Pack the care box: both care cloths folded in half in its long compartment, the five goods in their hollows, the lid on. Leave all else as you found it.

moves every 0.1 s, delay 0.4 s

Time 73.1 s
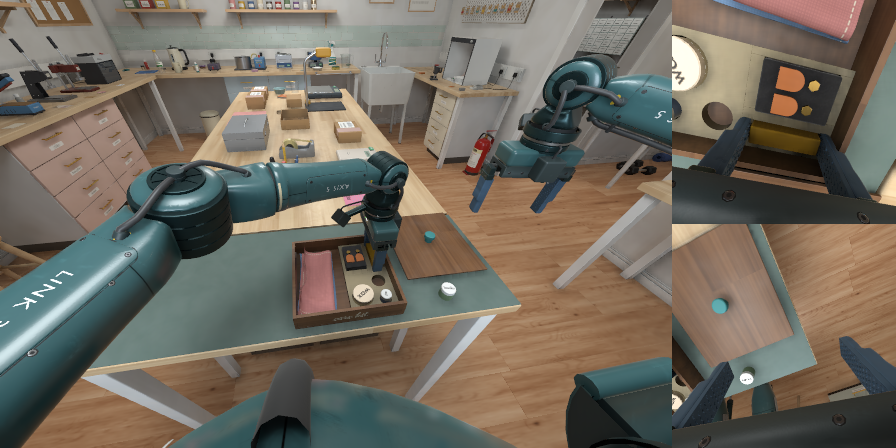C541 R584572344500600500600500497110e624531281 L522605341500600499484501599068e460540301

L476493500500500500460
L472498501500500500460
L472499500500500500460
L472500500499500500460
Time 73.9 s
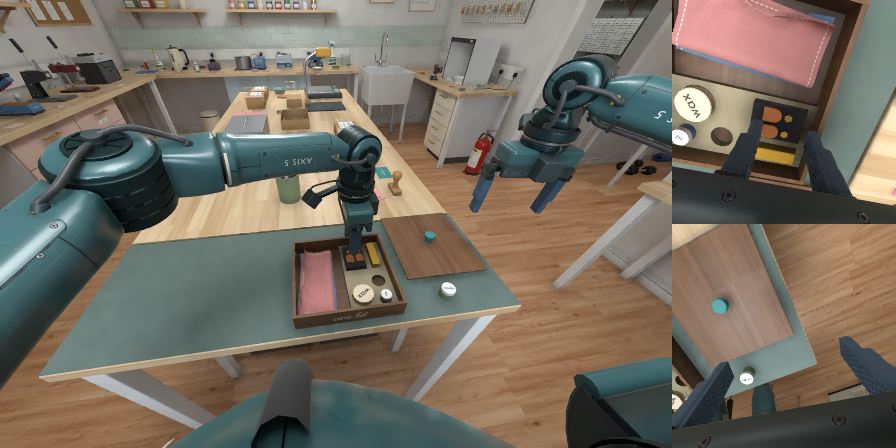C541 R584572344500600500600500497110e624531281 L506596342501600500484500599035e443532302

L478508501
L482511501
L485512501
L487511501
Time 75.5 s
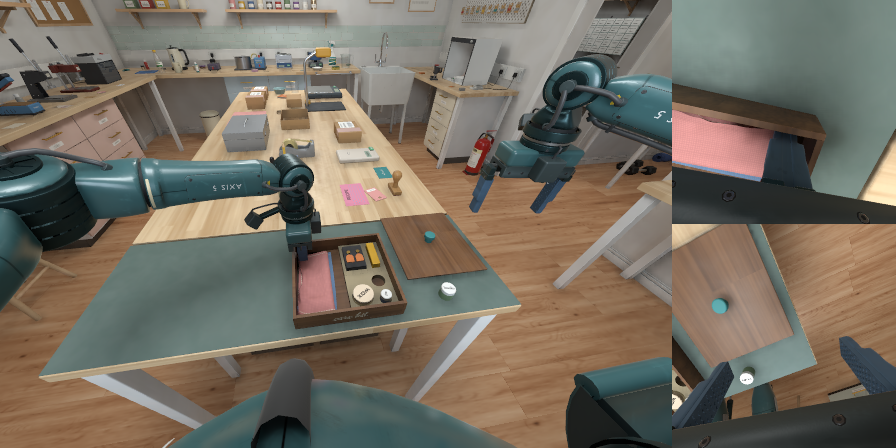C541 R584572344500600500600500497110e624531281 L482608341501600500484500599000e421537299

R479521480500508500460 L503482498
R471529473500511500460 L501473497
R466533469500512500460 L494470495499502500500
R465533468500511500461 L484472493499505500500
R467530470500509501500 L469480490500508500500
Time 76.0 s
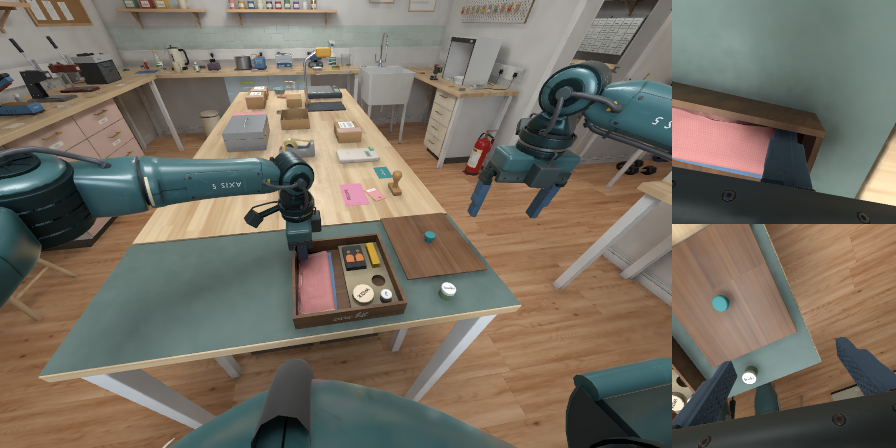C541 R578577339500600500600500490089e625532280 L482604341501600500484500599000e421535299

R472525474500506501500 L456487487500512500540
R480518482e496499507 L450491486500514500500e457494476
R488511489 L447493486500515500500e458496473
R494504495 L446494485499515500500e460498470
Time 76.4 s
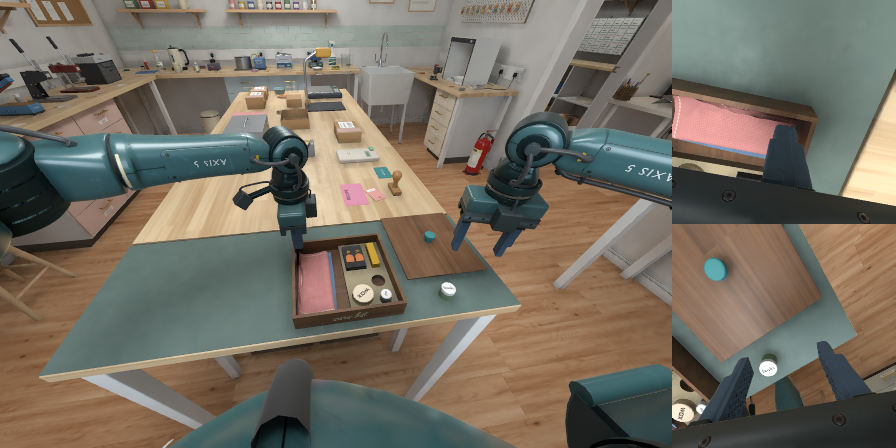C541 R564591325500600500597500474053e624535281 L475592338501600500491501600000e413529296

L447494485499515500500
R500500500500501500500 L449495486499515500500
L453494488500513501500
L464496491500510501500
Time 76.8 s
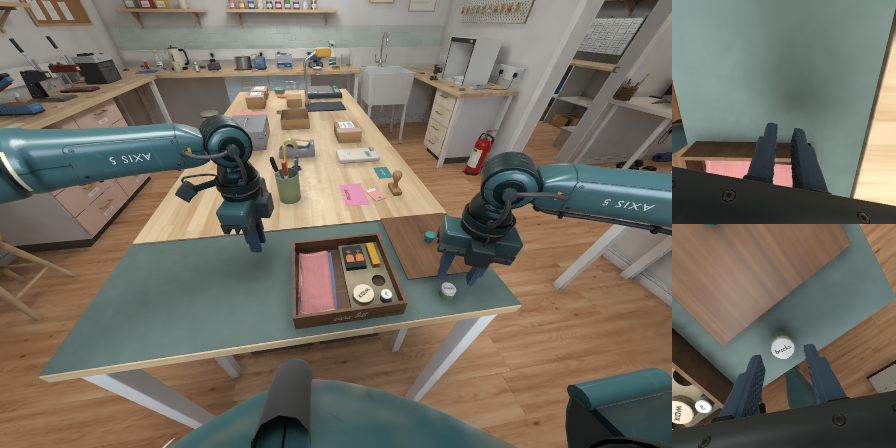C541 R558597320500600500596500472041e623535283 L455589332501600500511500599025e394527283

L477498494499507500500
L489499497
hold
hold
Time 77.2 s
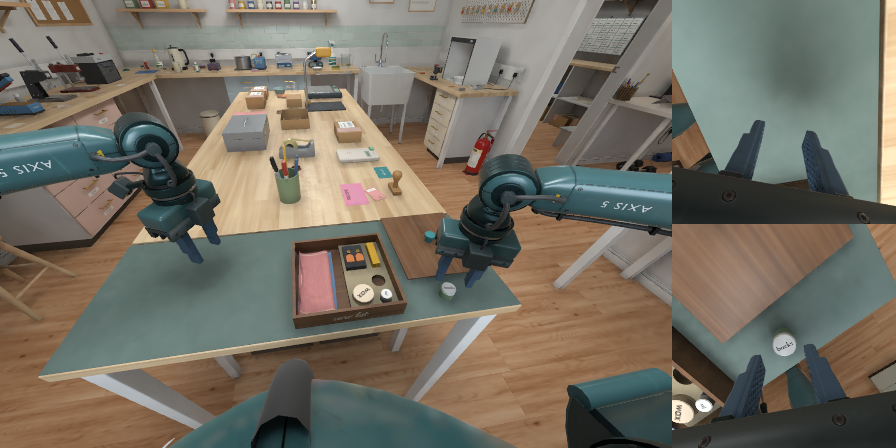C541 R558597320500600500596500471041e623535283 L433586326501600500531500595040e381528270

hold
R500506501
R501512501
R501517501
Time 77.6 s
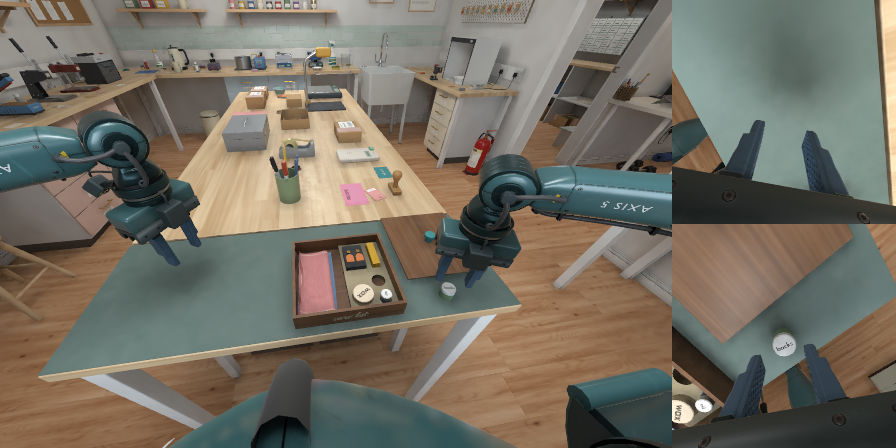C541 R558597320500600500596500471041e623535283 L429586325501600499536500593040e380529268

R500519501
R500516500
R500510500
R500504500500500501500
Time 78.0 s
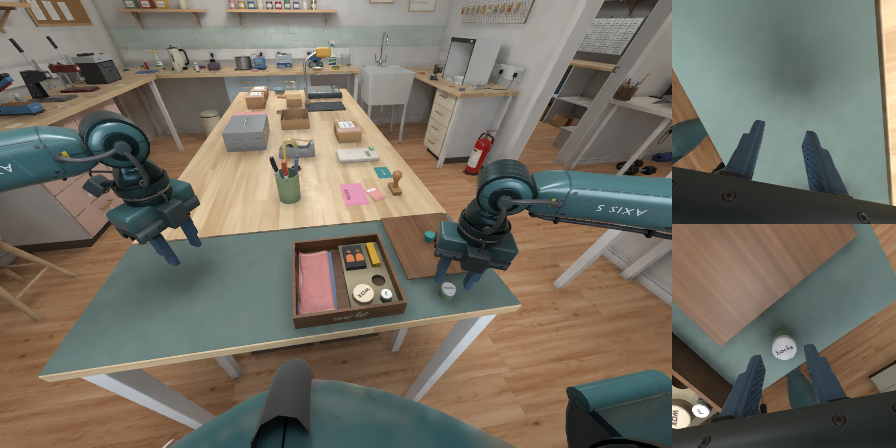C541 R558600320500600500596500471041e623536283 L429586325501600499535501594040e380529268

hold
hold
R500500500500500500460
R500500500500500500460
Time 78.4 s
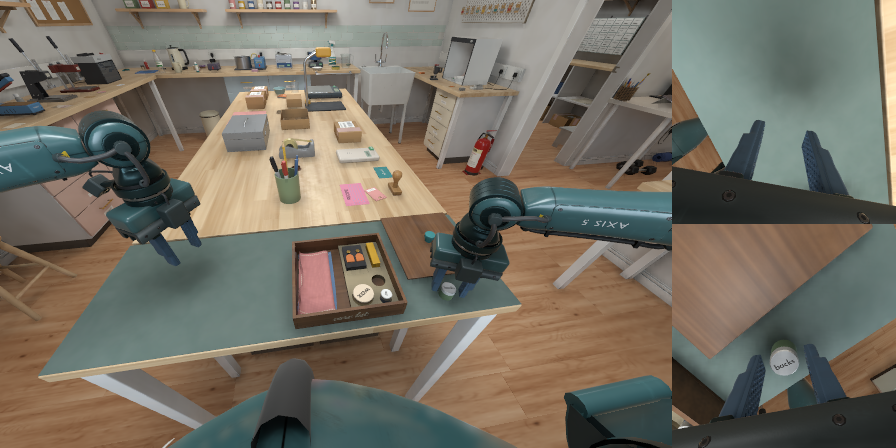C541 R558606320500600500596500471041e623538284 L429586325501600499535501594040e380529268

R500500500500500500460
hold
hold
R500500500500500500464
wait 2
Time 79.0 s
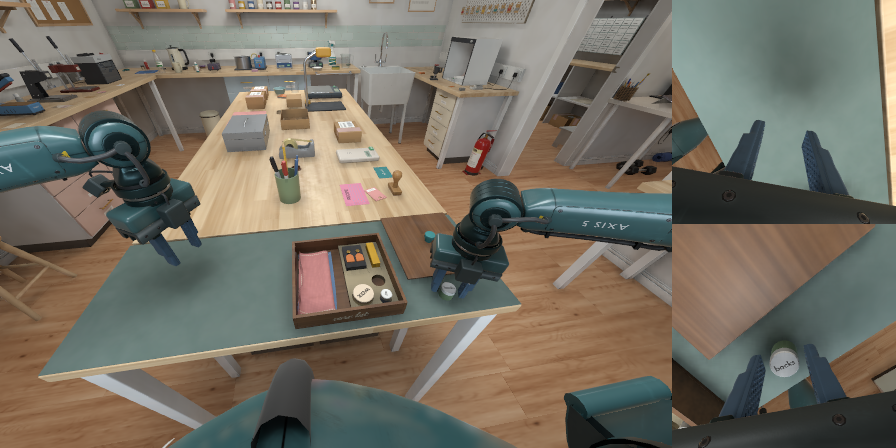C541 R558606320500600500596500471040e623538284 L429586325501600499535501594040e380529268

hold
hold
R500492500
R500483500
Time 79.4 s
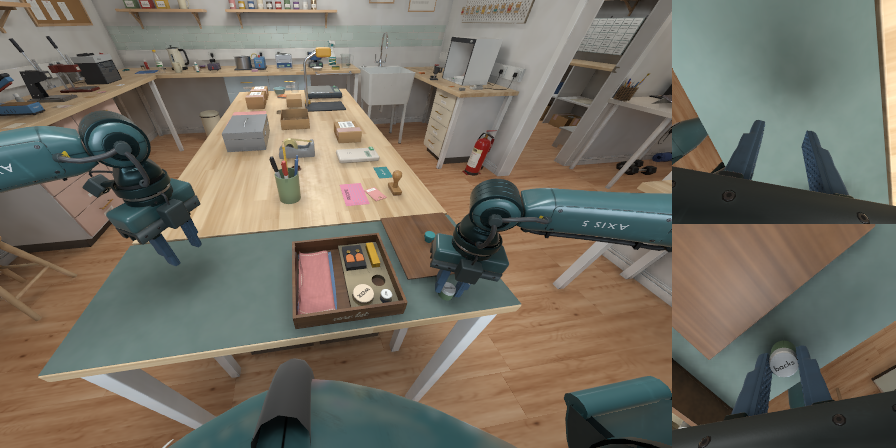C541 R558606320500600500596500471026e623538284 L429586325501600499535501594040e380529268

R496474501500502500500
R488468502500505499500
R473474504499513499500e481483525
R458483507499521500500e471481536
R446492509500526500500e460483543
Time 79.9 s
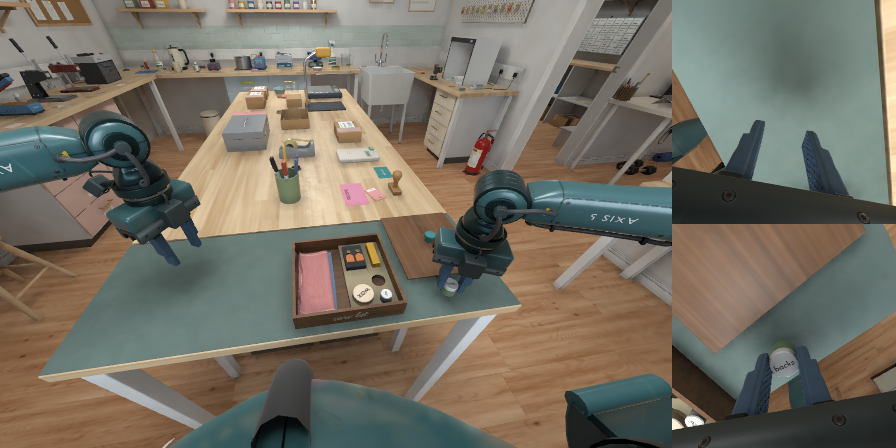C541 R557599320499600500595501470026e623536283 L429586325501600499535501594040e380529268

R441498509501528501500
R449504507500525501500
R461510506500520501500
R479514504500512501500
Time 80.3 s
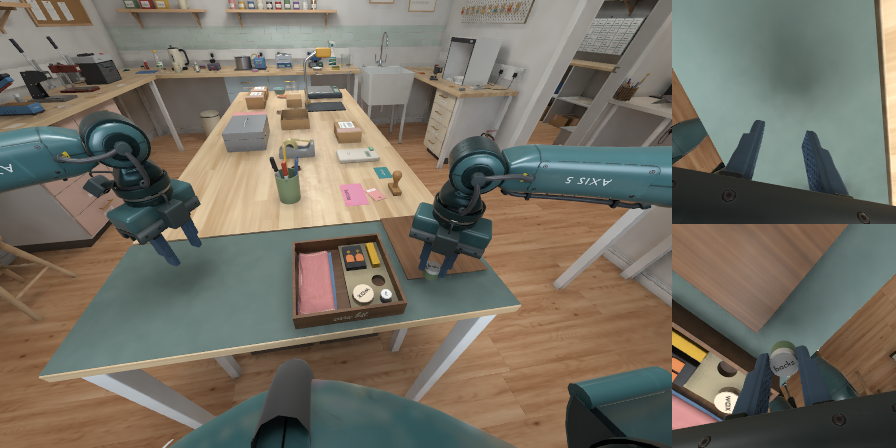C541 R540591323501600500583499444026e610529298 L429586325501600499535501594040e380529268

R493515502
R500511501500501500500
R501506501
hold
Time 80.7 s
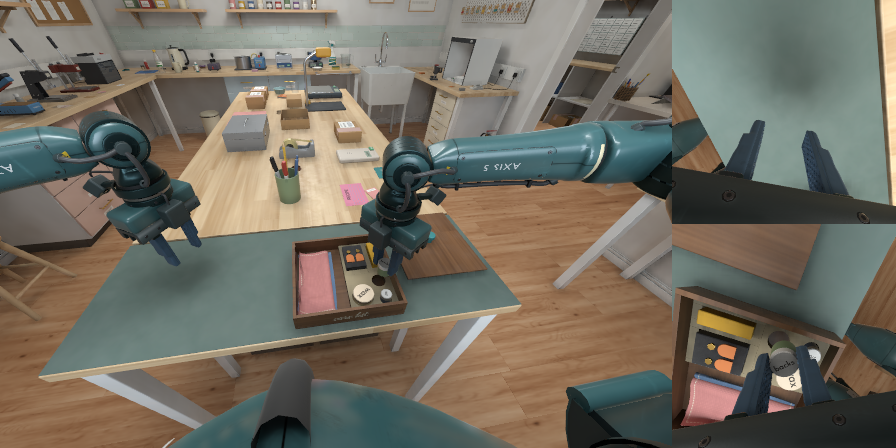C541 R523595325500600499563499422026e596528309 L429586325501600499535501594040e380529268

hold
hold
hold
R499502500
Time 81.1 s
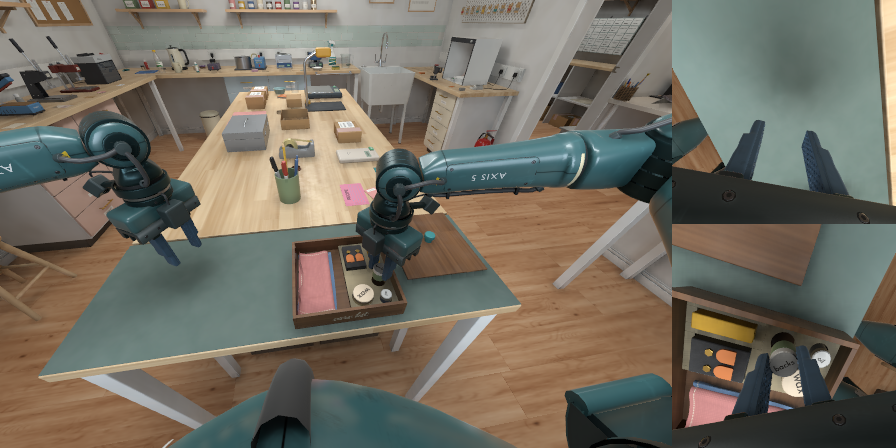C541 R523598326500600499562499421026e595530310 L429586325501600499535501594040e380529268

R499504500501500500500
R499506500
R500507501
R501507501
R502506501
R502505500
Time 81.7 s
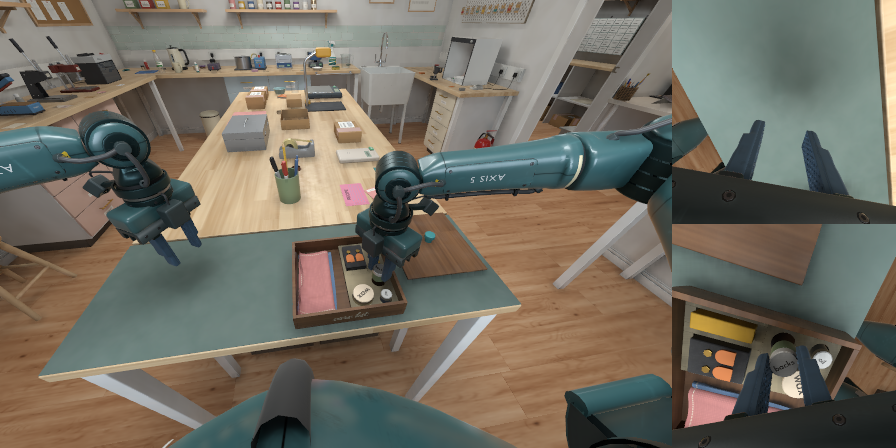C541 R522599326500600500562500421026e595530310 L429586325501600499535501594040e380529268

R501504500
R500503500
R500503501
hold
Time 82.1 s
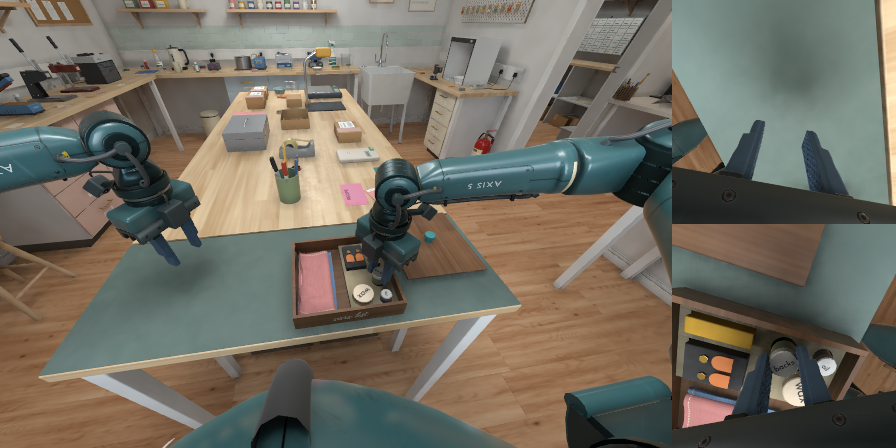C541 R523602326500600500562500421026e595532310 L429586325501600499535501594040e380529268

R500500500
hold
hold
R500502500
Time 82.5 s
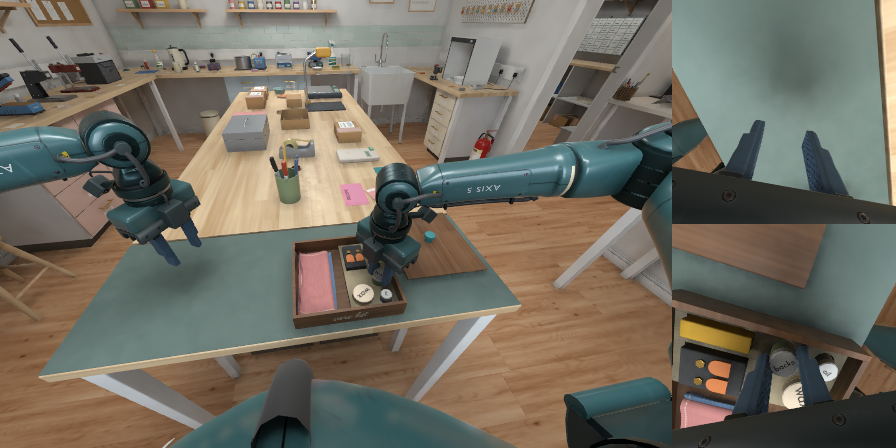C541 R523604326500600500562500421026e595532310 L429586325501600499535501594040e380529268

R500503500
R500504500
R500504500
hold
R500501500500500500510
R500500500500500500508
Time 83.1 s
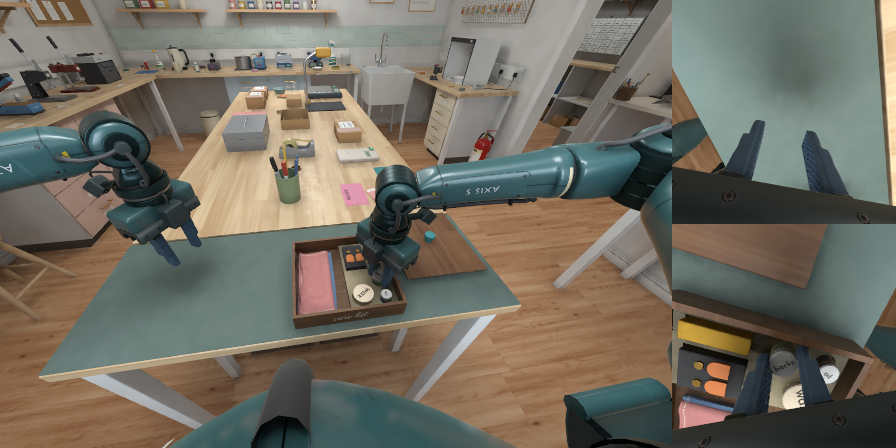C541 R523605326500600500562500421026e595533311 L429586325501600499535501594040e380529268

Re499496500
hold
hold
hold
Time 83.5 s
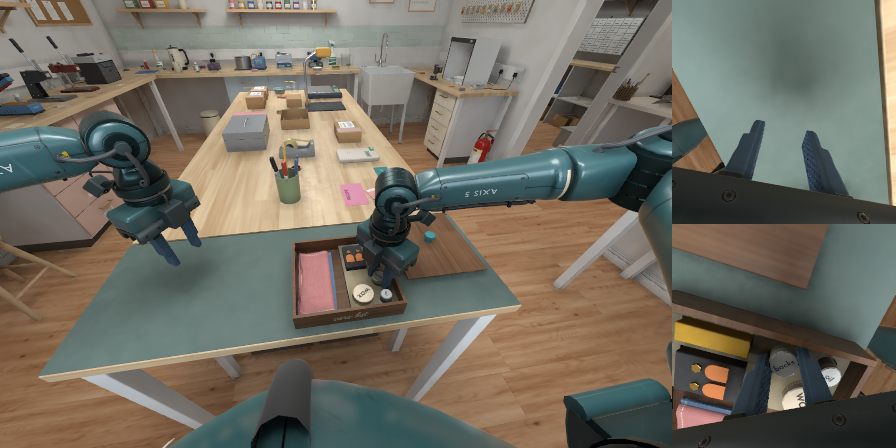C541 R523605326500600500562500421036e595533311 L429586325501600499535501594040e380529268

R500494500
R500486500
R502477502500501500500
R506472505500503500500
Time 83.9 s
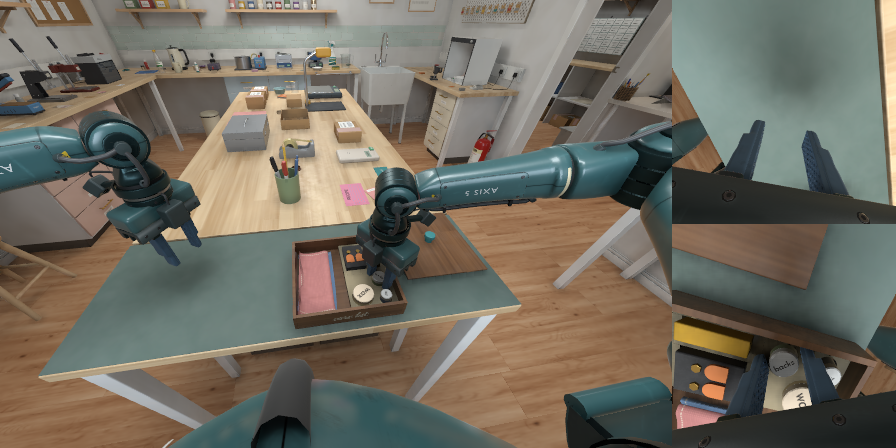C541 R523605326500600500562500421034e595532311 L429586325501600499535501594040e380529268

R515476513500507500500
R525484523500512500512
R535493532499517500500
R541499537500520500500
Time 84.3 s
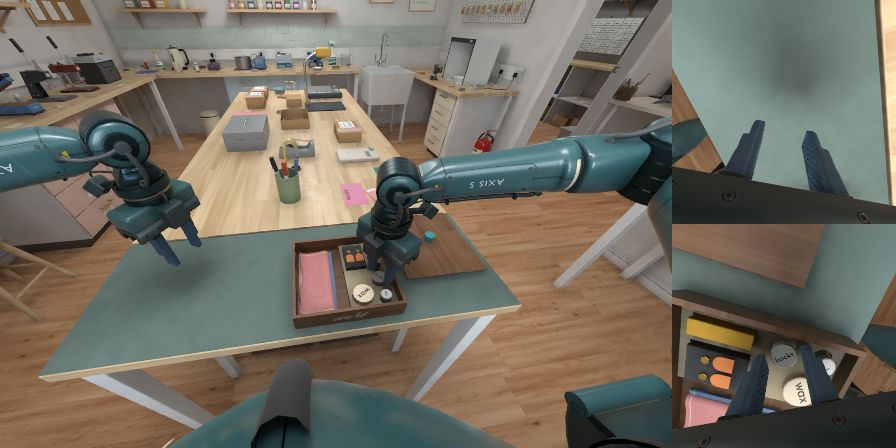C541 R524598327500600500561500421034e596529309 L429586325501600499535501594040e380529268

R543502538500521500500e514501489
R542503538500520499500
R539504535500516499500
R533507529500510500500
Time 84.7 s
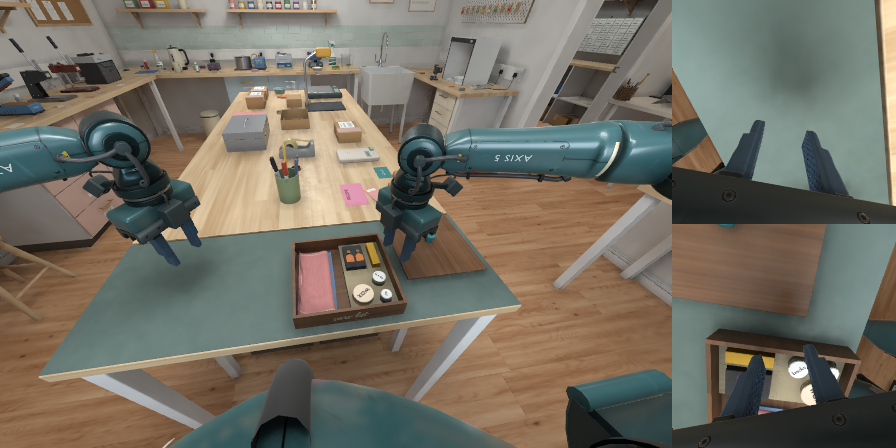C541 R538592340500600500539500408046e604529304 L429586325501600499535501594040e380529268

R523506521501505500500
R514505512
R506503506
R502501502
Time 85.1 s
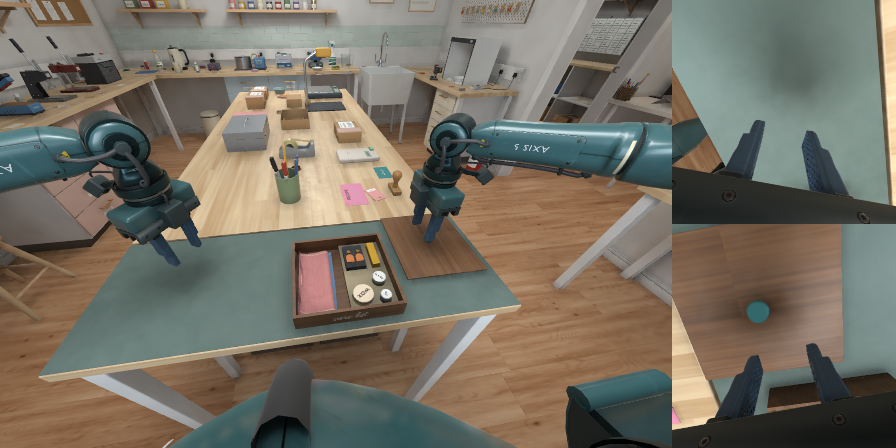C541 R554593354500600499517499402046e607530301 L429586325501600499535501594040e380529268

hold
hold
R500506499
R500514499
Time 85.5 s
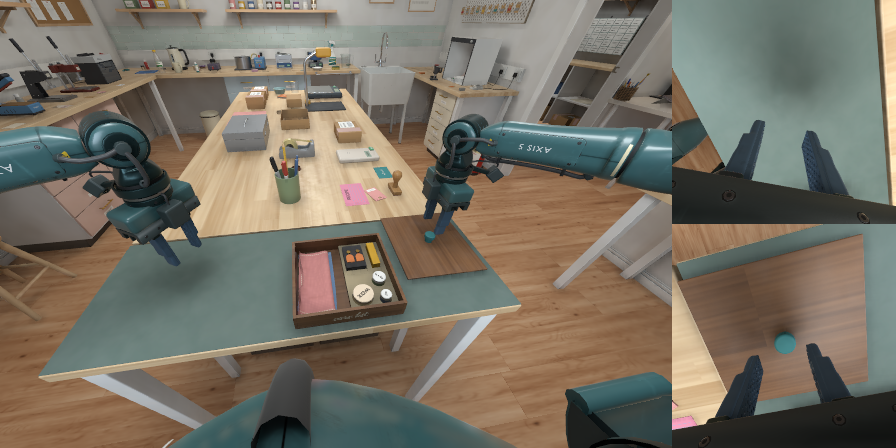C541 R559595359500600500515500401046e608531301 L429586325501600499535501594040e380529268

R500521498
R500523498
R500518499
R500511500500501500500
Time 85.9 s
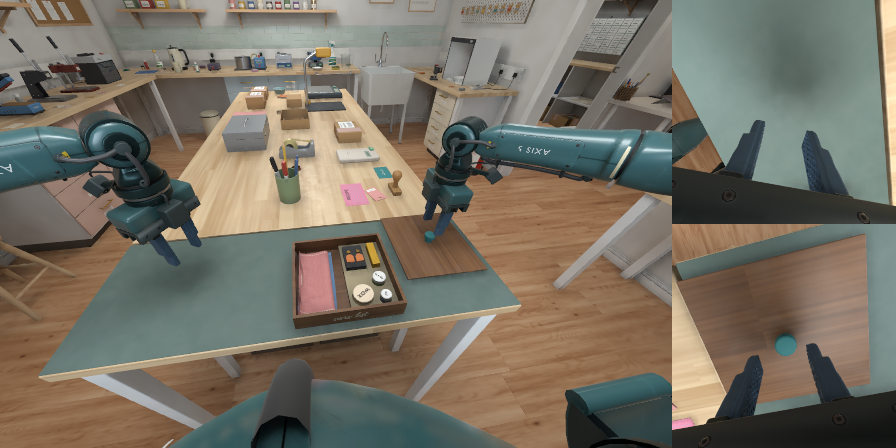C541 R559598359500600500515500401046e608533301 L429586325501600499535501594040e380529268

R500505500
hold
hold
R500500500500500500460
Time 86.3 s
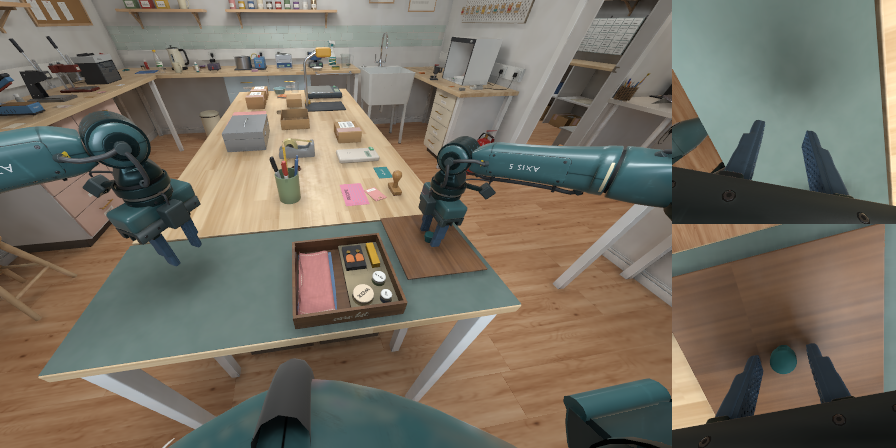C541 R559605358500600500514500401046e608536302 L429586325501600499535501594040e380529268

R500500500500500500460
R500500500500500500460
R499500500500499500466
hold
hold
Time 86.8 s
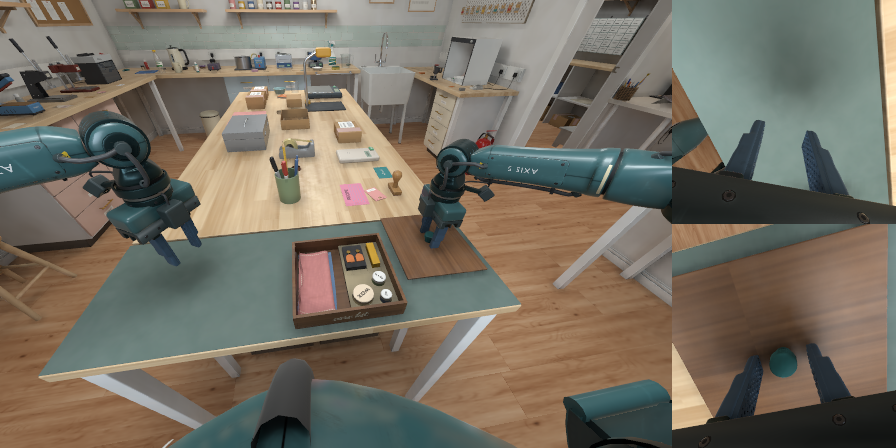C541 R559606358500600500514500401038e608536302 L429586325501600499535501594040e380529268

R500500500
hold
hold
R500493500
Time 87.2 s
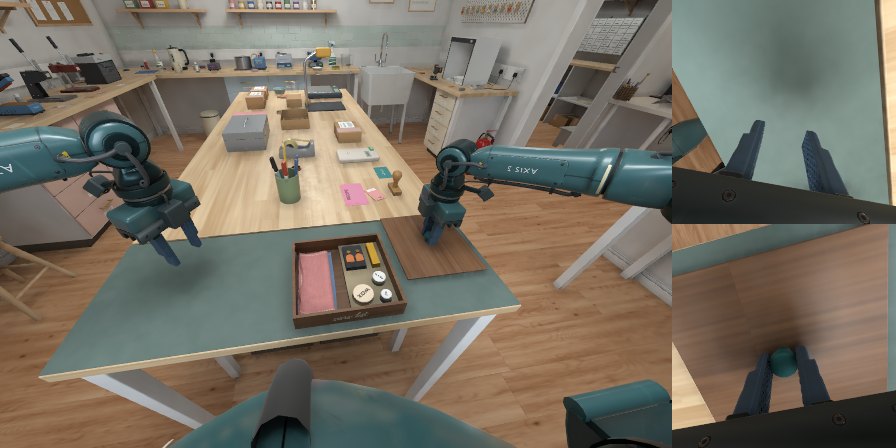C541 R559606358500600500515500401025e607536302 L429586325501600499535501594040e380529268

R500485500
R499474500
R497467499500498500500
R491470496500493500500e497487501
R483478491500487500500e495487502
R475488487500479500500
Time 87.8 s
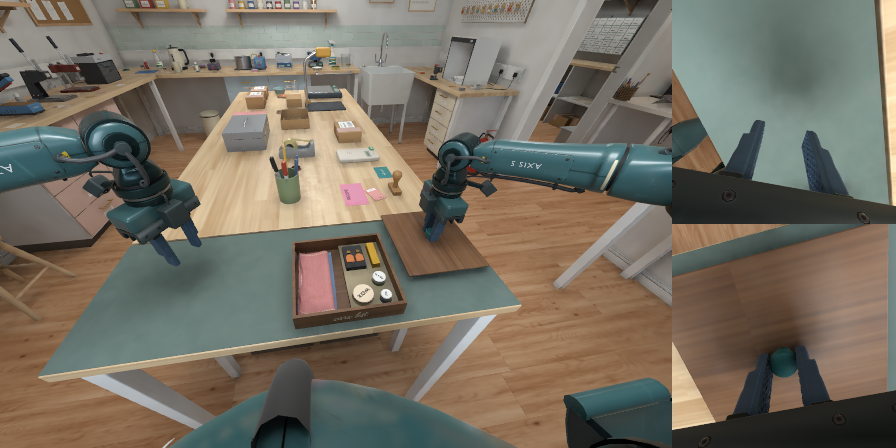C541 R559598358500600500515500401025e608534301 L429586325501600499535501594040e380529268

R469495483499474500500
R465499482499473500500
R465500482500472500500
R465500481500472500500
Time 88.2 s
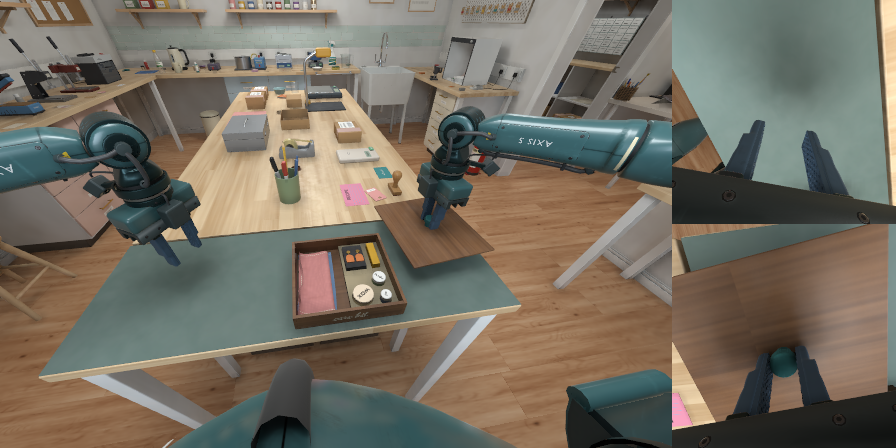C541 R552590355500600500535500406025e606529302 L429586325501600499535501594040e380529268

R465499481500472501500
R465499481500472501500
R465500482500472500500e479496512
R465499482500472500500e477495512
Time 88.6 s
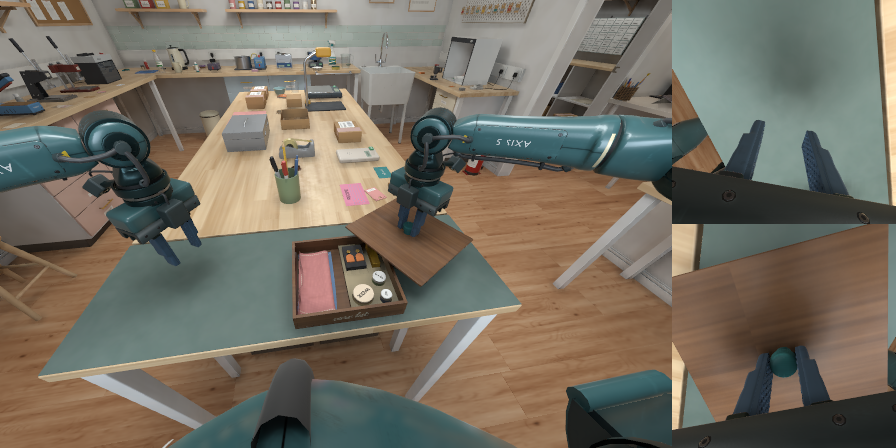C541 R537590346500600500571500429025e600528306 L429586325501600499535501594040e380529268

R465499482500472500500e478497511
R466500482500472501500e475499511
R467500482499473500500
R472502485499478500500
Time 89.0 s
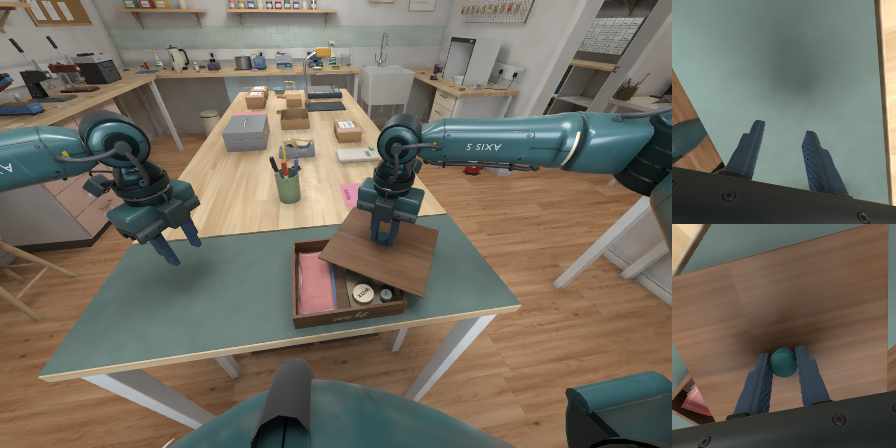C541 R521590338500600500594500466025e591527311 L429586325501600499535501594040e380529268

R479506489500484501500
R489507494500491501500
R496506498500496500500
hold
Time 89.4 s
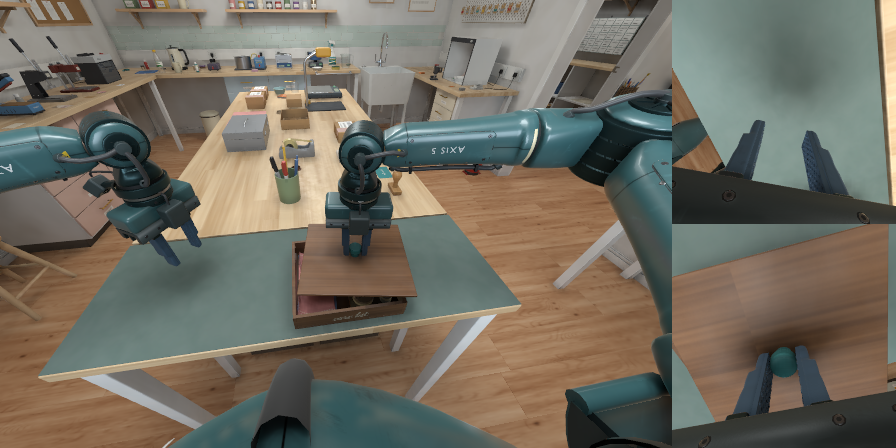C541 R507590330501600500600499505025e580527316 L429586325501600499535501594040e380529268

hold
hold
R500500499499500501500
R499501499
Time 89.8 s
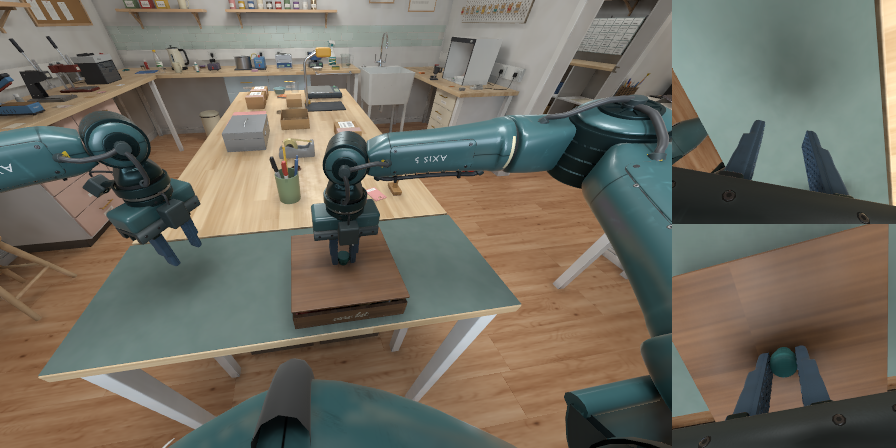C541 R504593329500600500599500514025e578529317 L429586325501600499535501594040e380529268

R499503498498500501500
R499504498498500501500
R500504500
R501503502
R502501503
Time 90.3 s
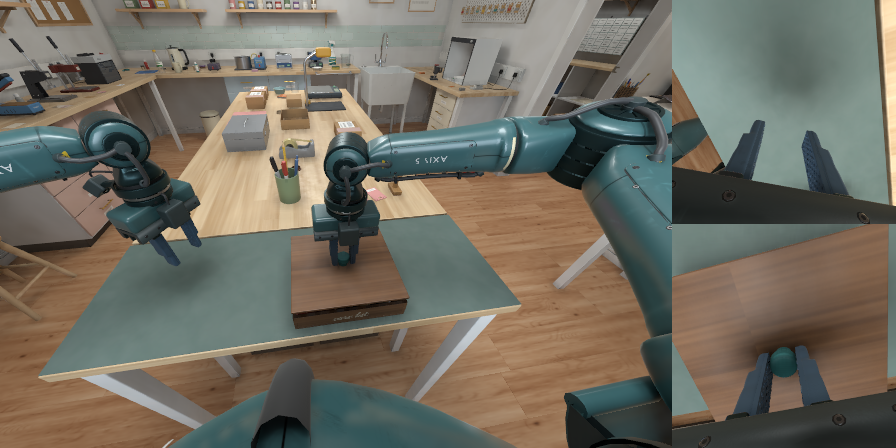C541 R503593328499600499599501514025e578529317 L429586325501600499535501594040e380529268

R502500503
R501501501501500500500
R501502500502500499500
R500503500502500498500
